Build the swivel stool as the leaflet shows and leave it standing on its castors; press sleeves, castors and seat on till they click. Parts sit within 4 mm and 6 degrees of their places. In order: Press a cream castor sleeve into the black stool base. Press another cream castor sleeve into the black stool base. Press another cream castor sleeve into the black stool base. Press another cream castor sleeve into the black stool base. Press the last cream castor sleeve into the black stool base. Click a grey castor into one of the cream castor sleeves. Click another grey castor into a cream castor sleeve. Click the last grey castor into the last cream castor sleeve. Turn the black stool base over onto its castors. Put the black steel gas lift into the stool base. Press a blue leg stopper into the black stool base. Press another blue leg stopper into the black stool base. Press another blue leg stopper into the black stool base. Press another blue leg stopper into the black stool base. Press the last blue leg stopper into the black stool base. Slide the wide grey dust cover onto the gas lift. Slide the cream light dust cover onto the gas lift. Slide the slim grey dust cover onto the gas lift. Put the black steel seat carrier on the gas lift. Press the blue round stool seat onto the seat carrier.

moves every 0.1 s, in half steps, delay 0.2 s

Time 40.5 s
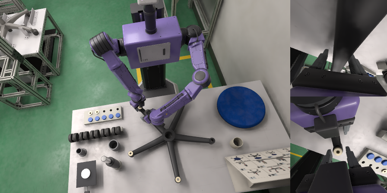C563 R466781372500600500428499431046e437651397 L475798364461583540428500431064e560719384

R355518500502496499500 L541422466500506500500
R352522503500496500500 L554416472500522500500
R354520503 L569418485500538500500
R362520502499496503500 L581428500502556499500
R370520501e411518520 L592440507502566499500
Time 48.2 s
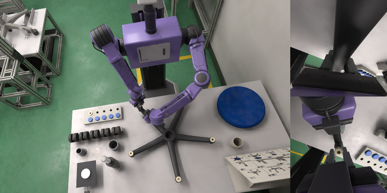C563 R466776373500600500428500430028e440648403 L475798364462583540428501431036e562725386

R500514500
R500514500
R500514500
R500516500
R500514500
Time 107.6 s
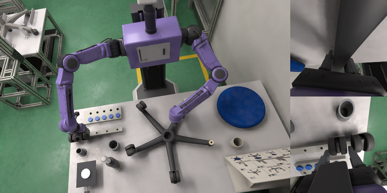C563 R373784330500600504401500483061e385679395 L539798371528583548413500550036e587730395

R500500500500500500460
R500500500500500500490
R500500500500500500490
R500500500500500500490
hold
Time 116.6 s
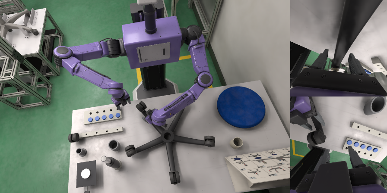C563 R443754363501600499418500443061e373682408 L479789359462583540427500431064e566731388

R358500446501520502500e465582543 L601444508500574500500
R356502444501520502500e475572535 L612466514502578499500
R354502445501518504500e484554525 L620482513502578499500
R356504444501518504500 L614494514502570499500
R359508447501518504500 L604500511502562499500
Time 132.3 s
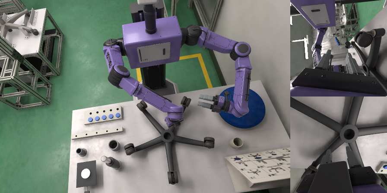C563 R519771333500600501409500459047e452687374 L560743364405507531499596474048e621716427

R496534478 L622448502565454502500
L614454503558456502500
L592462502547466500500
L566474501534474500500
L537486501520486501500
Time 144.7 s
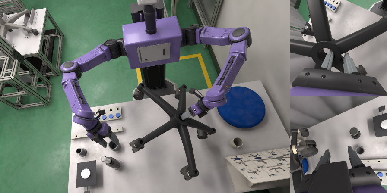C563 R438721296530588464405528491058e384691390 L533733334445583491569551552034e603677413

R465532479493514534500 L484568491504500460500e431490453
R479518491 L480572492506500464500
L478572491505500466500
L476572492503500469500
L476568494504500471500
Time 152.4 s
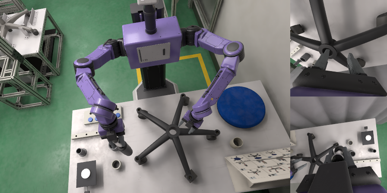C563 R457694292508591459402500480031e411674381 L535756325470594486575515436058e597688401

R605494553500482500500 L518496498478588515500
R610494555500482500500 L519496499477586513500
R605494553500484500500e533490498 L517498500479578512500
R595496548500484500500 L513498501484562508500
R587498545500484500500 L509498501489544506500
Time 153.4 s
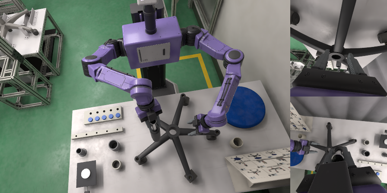C563 R496694310518591462410500457031e424670380 L541755324452588502497500400058e600701400

R590526548500478500500e542510493
R575524541500480500500
R557516532500484500500
R533508520
hold
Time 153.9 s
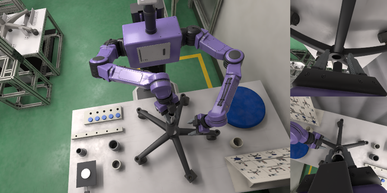C563 R516699320523591465417500444031e433671379 L541756324451587502497500400058e600701400

hold
hold
hold
hold
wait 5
R498494505 L499498503
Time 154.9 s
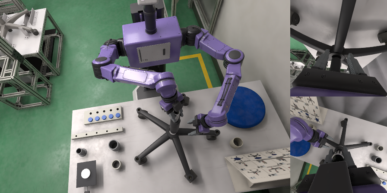C563 R521701322525591466420500441031e435672378 L541755324451587502497500400058e600701400

hold
hold
L499498503
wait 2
R497504503
R494514502
R492524503 L499498503
R494530502
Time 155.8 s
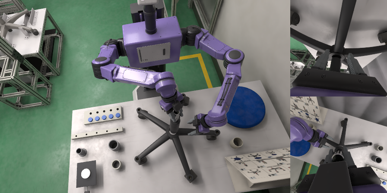C563 R520701322525591466420500441031e434672378 L541755324451587502497500400058e600701400

R497542503
R500554504e489524487
R501556504
R501546502
R499534503
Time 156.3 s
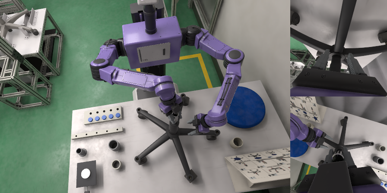C563 R520710322525591466420500441031e432674377 L541755324451587502497500400058e600701400

R500524504
R500514504
hold
R500500504
hold
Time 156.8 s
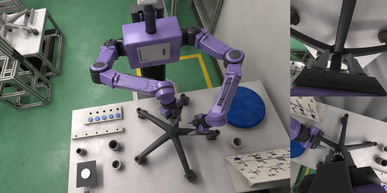C563 R520718322525591466420499441031e430678375 L541755324451587502497500400058e600701400

hold
hold
R499498503
R500502500502500499525
hold
R500502500
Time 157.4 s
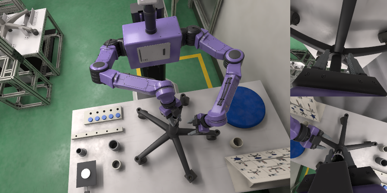C563 R520718322525590465420499441031e430678375 L541755324451587502497500400058e600701400

hold
R499496503
R492478512
R482460521500500500490
R464448537500498500500
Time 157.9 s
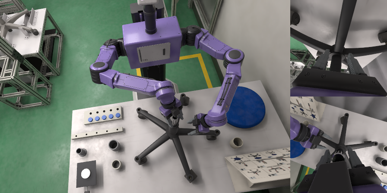C563 R520718322525591466420500441056e430678375 L541755324451587502497500400058e600701400

R445456548501494502500e439480518
R419500551503490501500e407502515
R399548550503484503500e385532511
R386588548503482503500e371550515
R381604548504480505500e372562522
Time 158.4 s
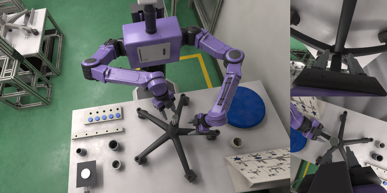C563 R510712330526591467422499438046e421674378 L541755324451587502497500400058e600701400

R381610548504480505500e375568531
R382610550504480505500
R382610550504480505500
R382610550504480505500
R388604548506480504500
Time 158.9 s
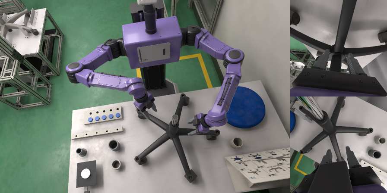C563 R486732340528592472431499428046e395686383 L541755324451587502497500400058e600701400

R395600545506482504500
R400592541504482505500e428562576
R404588540504484505500e435560579
R406588539504484505500
R406586539504484505500
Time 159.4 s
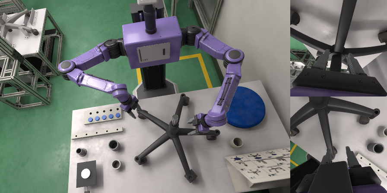C563 R464753349529593478441499419046e375699398 L541755324451587502497500400058e600701400

R406586539503484503500
R406586539501484504500
R406586539501484504500
R406586539501484504500
R409582538503484503500
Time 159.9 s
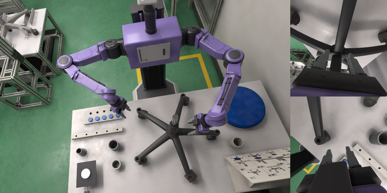C563 R445771357529594483451499413046e364709416 L541755324451587502497500400058e600701400

R416576533503486503500
R433560527503488503500
R450544521501492504500
R471526513
hold
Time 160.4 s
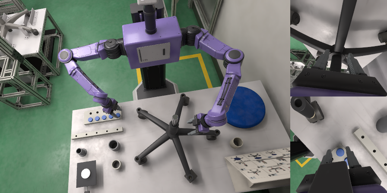C563 R428786364529595488461500408046e360713432 L541755324451587502497500400058e600701400

hold
hold
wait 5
R501500497
hold
hold
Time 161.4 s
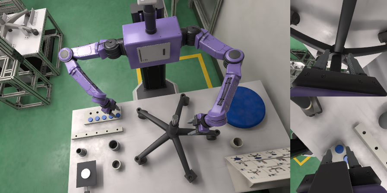C563 R425789365528595488461500408046e360713435 L541755324451587502497500400058e600701400

hold
hold
R502516499
R501530497
R501542497
R499538498
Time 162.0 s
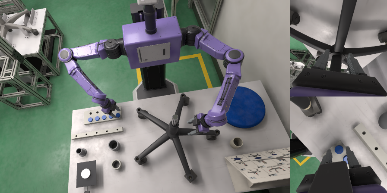C563 R425790364528595488461500408046e360713434 L541755324451587502497500400058e600701400

R498526501
hold
hold
hold
R500502500500500500460
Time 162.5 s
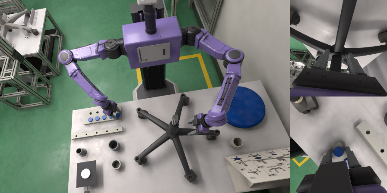C563 R425796364528595488462500408046e360713432 L541755324451587502497500400058e600701400

R500502500500500500460
R500502500500500500468
hold
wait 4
R502480499
R508456497
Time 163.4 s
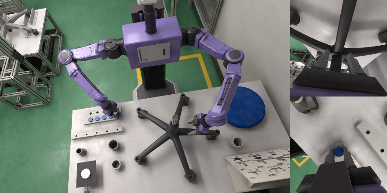C563 R425796364528595488461500408031e360713432 L541755324451587502497500400058e600701400

R532428488500502500500
R558412479500504500500
R589400469500508500500
R608392463500508500500
R622388460500510500500
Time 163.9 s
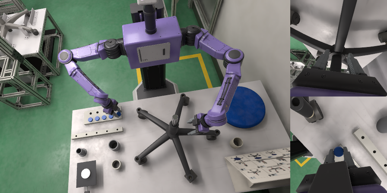C563 R431785362528595488460500408031e361713431 L541755324452587502497500400058e600701400

R629392461500510500500
R637408467499510498500e563454370
R640428474499510498500e575458374
R629454487501510497500 Le499502498
R615474494499508498500
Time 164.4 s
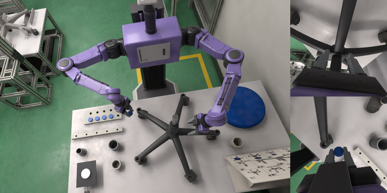C563 R456763354526595485454499411031e368705408 L541755324452587502497500400058e600701400

R610488502499508498500
R613496507499508498500
R628500517499508498500
R637502524499508498500e613474424
R626502530499508498500e607480437
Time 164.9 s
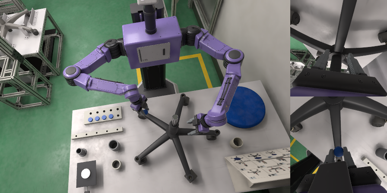C563 R480758354526595484448500415031e384699388 L541755324452587502497500400058e600702400

R611502534499508498500
R601504542499508498500
R605506549499508498500e607480467
R612512561499508498500e617482472
R615518570500510500500e626490477
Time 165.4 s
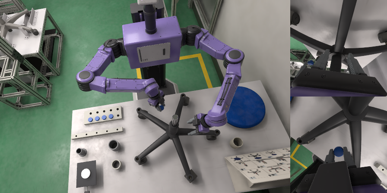C563 R505759360525595482443500418031e406693375 L541755324452587502497500400058e600701400

R613524580500510500500
R606528585499510498500
R598530586499510498500e624492506
R590530582499510498500e615500511
R574526567
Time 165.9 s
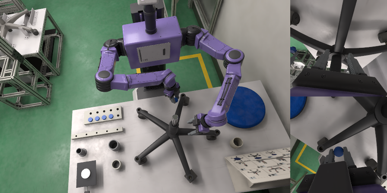C563 R530764377523595480437499422031e438689371 L541755324451587502497500400058e600701400

R555520550501506497500
R532512529
hold
hold
R500500500500500500500
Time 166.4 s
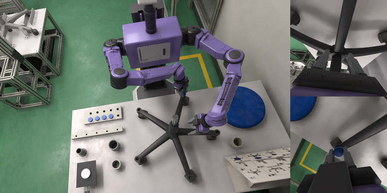C563 R540767387523595480434500425031e451690373 L541755324451587502497500400058e600701400

hold
hold
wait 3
R500504500
R497512499
R497520499
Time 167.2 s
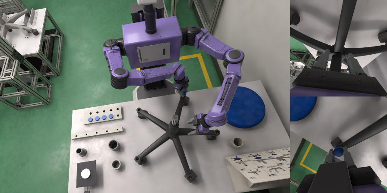C563 R541768387523595480434500425031e452690374 L541755324451587502497500400058e600701400

R497522499
R499522498
R500520500
R500518500
R500516500
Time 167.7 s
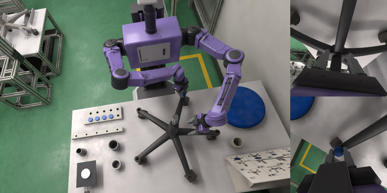C563 R540772387523595480434500425031e453691373 L541755324451587502497500400058e600701400

R500516500
hold
hold
hold
hold
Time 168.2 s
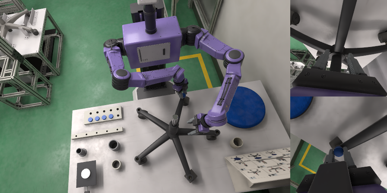C563 R540774387523595479434500425031e453692373 L541755324451587502497500400058e600701400

R500502500500500500515
hold
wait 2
R498496501
R488476502
R469456503501498502500
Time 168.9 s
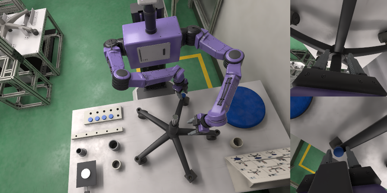C563 R540774387523595479434500425046e453692373 L541755324451587502497500400058e600701400

R430444496502494506500e427468493
R388446486505490509500e383470490
R356452474506488511500e350478493
R340460470508486510500e331484505
R337468468507486512500e329496516
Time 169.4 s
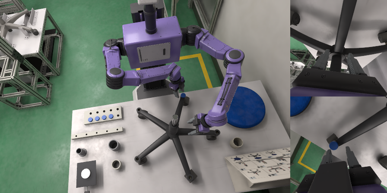C563 R532767386522596481436499424046e444688372 L541755324451587502497500400058e601701400

R342476471507488512500e336506528
R363486476506490511500
R384494479505494509500
R392500478505494507500
R387500478505494507500e390524555
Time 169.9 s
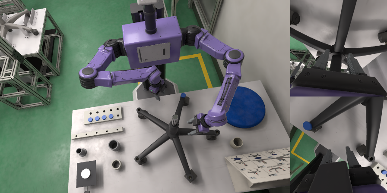C563 R500760380517598487443499418046e410687376 L541755324451587502497500400058e601701400

R371500473505492509500e381532571
R357502471505492509500e377542588
R364502473503492509500e388544590
R378502477503494508500
R391506481503492508500
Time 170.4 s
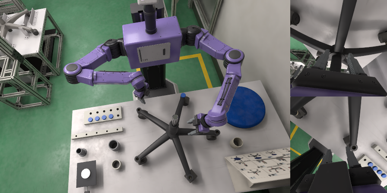C563 R476760375513599490447499415046e386692388 L541755324451587502497500400058e601702400

R392510478505494509500
R383524477505492509500
R375540473505492509500
R376558475505490509500
R380574476503490509500
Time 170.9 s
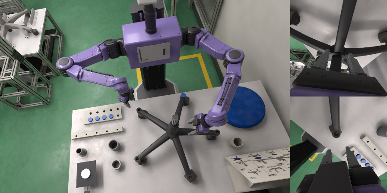C563 R452761370510599494452499412046e369700406 L541755324451587502497500400058e601701400

R388584479504492511500
R394590479503492509500
R399590482505492509500
R406584481505492509500
R422570486503494508500
